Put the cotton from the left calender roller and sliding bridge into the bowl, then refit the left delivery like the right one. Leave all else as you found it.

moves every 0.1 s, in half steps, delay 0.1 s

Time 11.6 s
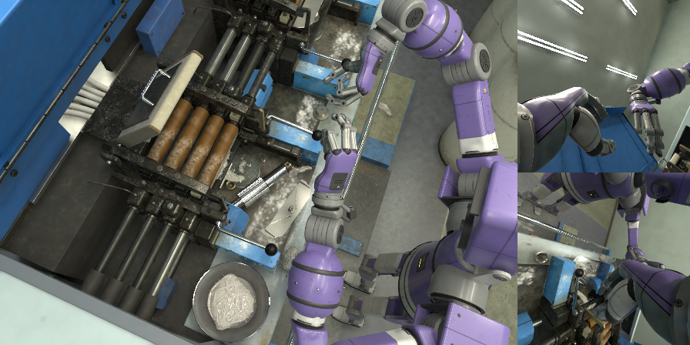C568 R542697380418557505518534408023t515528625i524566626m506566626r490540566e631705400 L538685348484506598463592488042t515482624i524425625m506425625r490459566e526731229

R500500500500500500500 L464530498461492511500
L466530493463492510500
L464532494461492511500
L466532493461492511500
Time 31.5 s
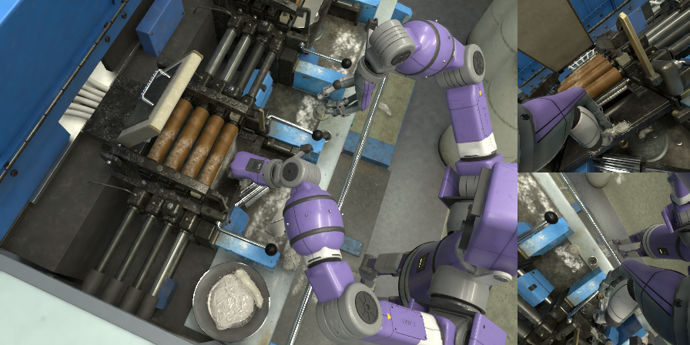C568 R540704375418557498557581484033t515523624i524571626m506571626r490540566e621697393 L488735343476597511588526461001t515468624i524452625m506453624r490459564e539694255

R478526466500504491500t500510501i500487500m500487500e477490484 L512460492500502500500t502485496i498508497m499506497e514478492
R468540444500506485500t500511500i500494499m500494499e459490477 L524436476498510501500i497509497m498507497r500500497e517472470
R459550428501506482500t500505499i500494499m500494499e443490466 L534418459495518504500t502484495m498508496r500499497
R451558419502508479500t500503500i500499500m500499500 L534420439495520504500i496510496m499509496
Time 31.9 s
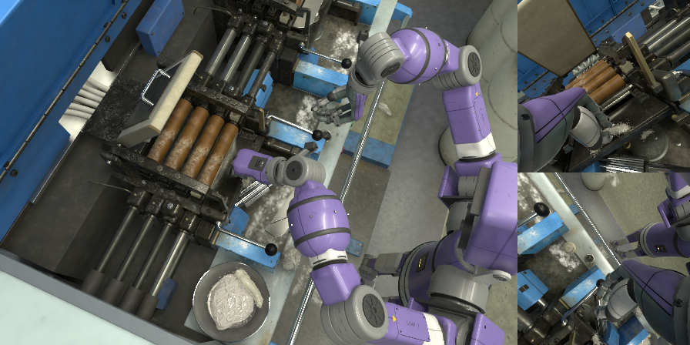C568 R536709369422562500561577483014t515532625i524560626m506560626r490540566e616695390 L491727341476596511587526459000t515466623i524451625m506452625r490459560e542690252

R452556416502508479500t500503499i499497500m500497499r500500499 L527426422495516504500t502484495r500499497
R453558418502508479500t500499500i499500500m500499500r500501500 L513446407497506503500r500499498
R452562421500508480500t500501500i500499500r500501500e427504440 L501462394497498503500
R456564430501506482500t501508498i500496499m500496499r500500499e435510443 L492474388499492503500r500499499e517504411
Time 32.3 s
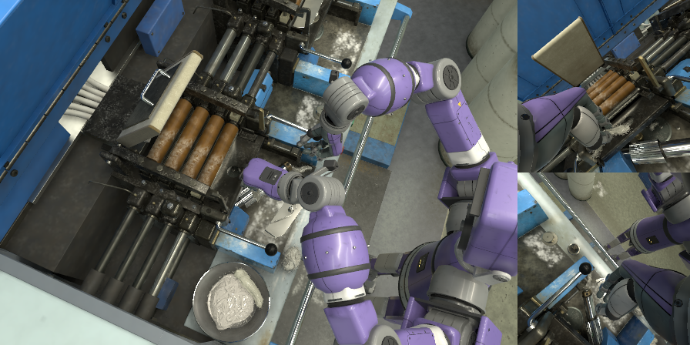C568 R526721352432573506571567480008t515535624i523558625m506558625r490540566e600695380 L496712326473596511581528449000t515467624i523453625m503454625r490458557e545686235

R462566440502506484500t500502500i500499500m500499500r500499500e443518451 L489476387499490503500e521508414
R473566455501504488500t500505498i499497499m500497499e458524469 L489488391498490501500
R480570470499504492500t499497501i500501501m500502501r500500501e469526483 L486504390498490501500e505540419
R486568482498502496500 L478522396498490501500e497554425
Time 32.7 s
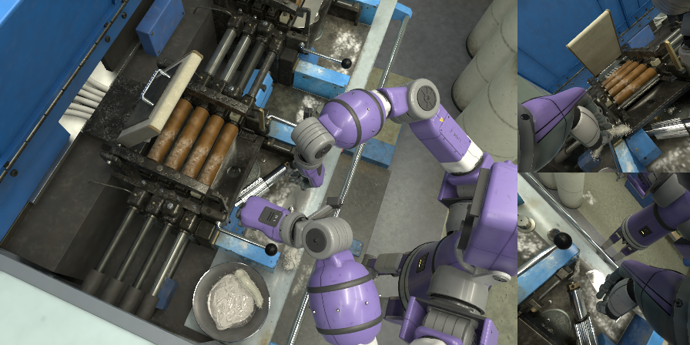C568 R519736339442581509578558477002t515539623i523556625m506556625r490540566e588698370 L494708302471595509583530454000t515467624i523453625m503455625r490457556e549689216

R491568489501500497500 L471536401498490501500e504554430
R494560496 L471548406497490499500
R496552502 L473556405497490499500
R498526501 L475558410500492500500
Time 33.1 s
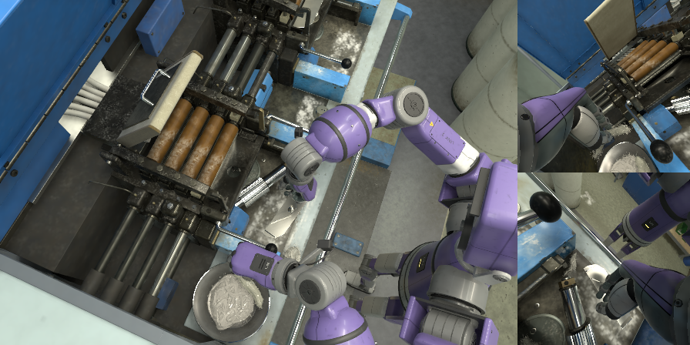C568 R516750336444583510579556476006t515537624i523557626m506558625r490540566e584704370 L488715280470595506586530460000t515467624i523453625m503455625r490457556e549700200

R501512502 L476562417500492500500
R500502500 L481570432
L485576452497496499500e515546465
L490582474
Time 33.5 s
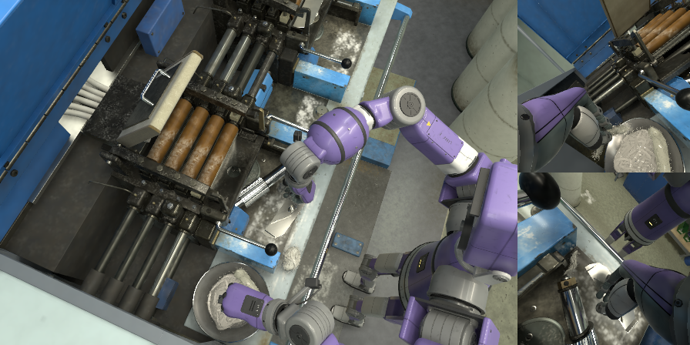C568 R516754337444582510579556476006t515537624i523557626m506558625r490540566e584706371 L483728263469595504588530464000t515467624i523453625m503455625r490457556e552714188

L496578491
L499572498
L500556500
L502532499
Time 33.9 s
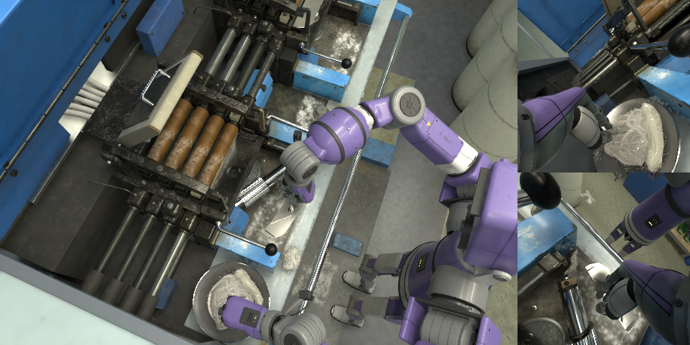C568 R516754337444582510579556476006t515537624i523557626m506558625r490540566e584706371 L482744259469595503589530465000t515467624i523453625m503455625r490457556e554722184

hold
hold
hold
R496502511501506508500 Lt502485495i498508497m502506496
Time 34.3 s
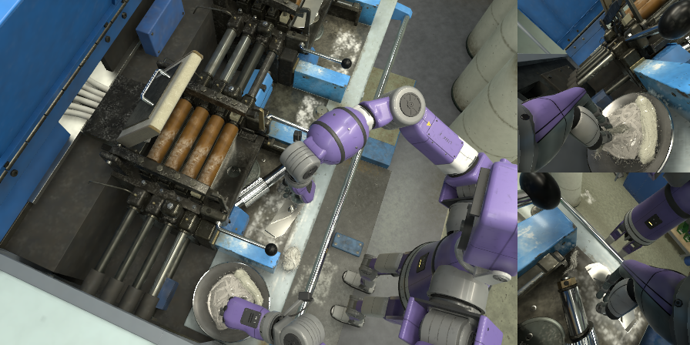C568 R516754337444582510579556476006t515537624i523557626m506558625r490540566e584706371 L482748259469595503589530465000t515467624i523453625m503455625r490457556e554723183

R491502524503510516500 Lt501493498i501496501m503497499r500501503
R485502535504514524500 Lt500504500i501486502m501484501r500502508
R479502542506516528500 Lt500509500i501481501m501481500r500501507
R475506542508518532500 Lt500510501i500482499m500480500r500501506
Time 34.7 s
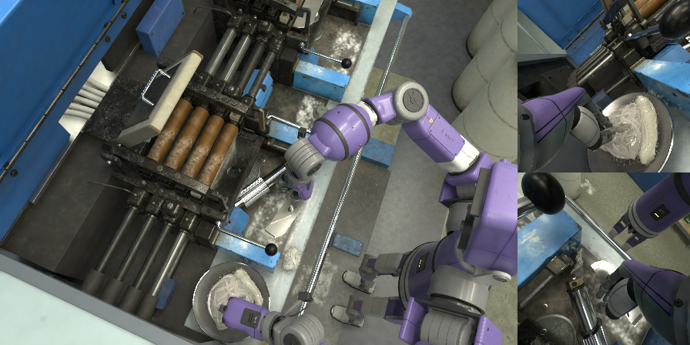C568 R514754341436576515571565473005t514537624i523557626m506558625r490540566e587705375 L482748259469595503589530465004t515467624i524447626m506448625r490458559e554723183

R469508542510520533500t502498501e522494519 L498496501i499488498m501489500r500501504
R465506540512520532500e516492511 L498474501t500502500i499495499m500496500
R464504538511518530500t502498501e509494505 L501448502
R463506534513518529500t502498501 L506420504500502500500
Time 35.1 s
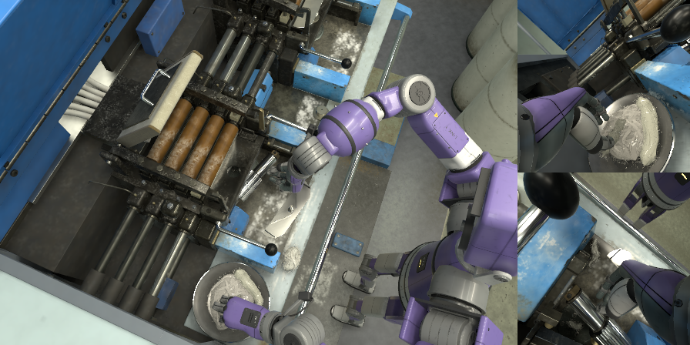C568 R507754350424558530550581470005t514537624i523557626m506558625r490540566e591704379 L482746259469595503589530465031t515476624i523430625m506430625r490460566e554722184

R461504531513518529500 L512402508499504503500
R464504523511514526500 L524408515498516505500
R469504518512512521500 L537422523495528509500
R476504515509510516500 L543442527493534510500
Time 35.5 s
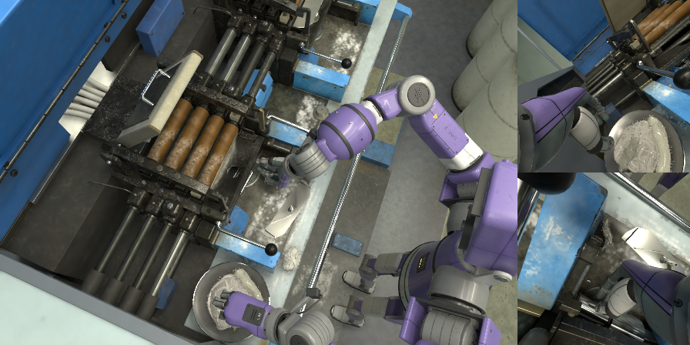C568 R499755357419538544528592473007t516536625i523557626m506558625r490540566e590705378 L485728261468595504586531460030t515476624i523430625m506430625r490460566e554716186

R483502512506508513500 L543456527493534510500
R490502507503504507500t499501500 L543464529494536511500
Rt499501499 L542466530494536511500e498502496
L539466529495536509500e498500501
